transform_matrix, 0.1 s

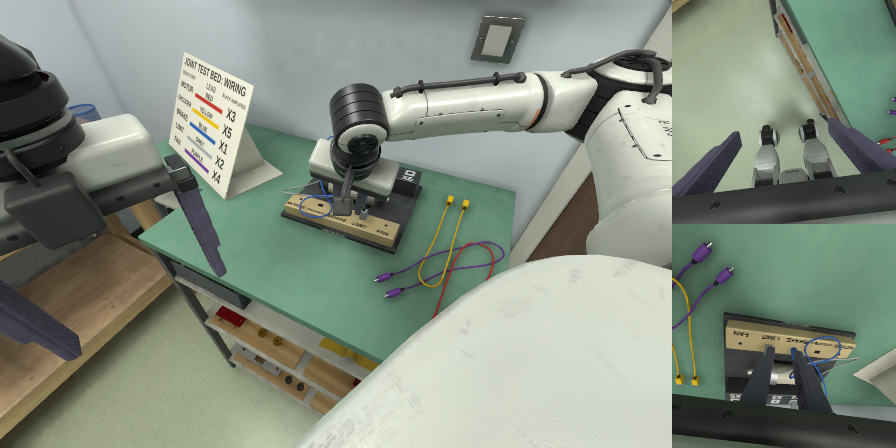R 453 -360 126, 35 -31 -88, 85 51 16, 28. L 373 -10 244, 0 0 -100, 0 -100 0, 128. Base. Head -40 44. Camera 133 -53 498, 55 -47 -69, -65 -76 0
right matrix: -0.403 0.845 0.351 0.453 0.803 0.511 -0.308 -0.360 -0.439 0.157 -0.885 0.126; gripper: 0.028
left matrix: 1.000 0.000 0.000 0.373 0.000 -1.000 -0.001 -0.010 0.000 0.001 -1.000 0.244; gripper: 0.128
base: 0.000 0.000 0.000
head: -0.702 0.766

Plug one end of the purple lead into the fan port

right matrix: -0.321 0.905 0.279 0.431 0.925 0.363 -0.113 -0.368 -0.203 0.221 -0.954 0.114
left matrix: 1.000 0.000 0.000 0.373 0.000 -1.000 0.000 -0.010 0.000 0.000 -1.000 0.245
